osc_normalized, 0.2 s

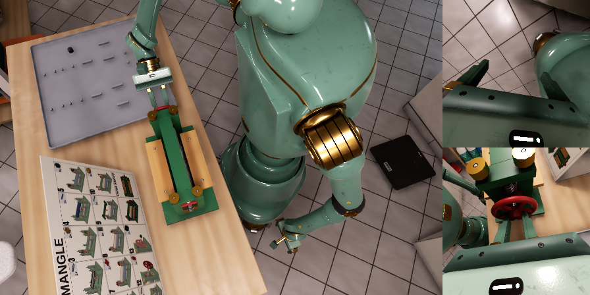R 393 -109 959, 3 74 -67, 100 -4 0, 25. L 75 344 423, 1 1 -100, 0 -100 -1, 110. Base. Camera 402 422 1765, -15 -39 -91, -94 35 1

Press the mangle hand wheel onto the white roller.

[0.007, 0.056, 0.000, 0.000, 0.000, 0.000, 1.00, 0.000, 0.000, 0.000, 0.000, 0.000, 0.000, -1.00, 0.000, 0.000, 0.000]
